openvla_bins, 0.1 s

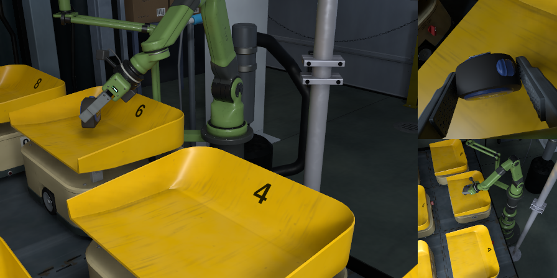R -301 -66 1157, -74 62 25, 1 -36 93, 71. Camera 614, -1 -92 -38

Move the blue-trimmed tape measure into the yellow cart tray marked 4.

131 124 122 128 127 128 130
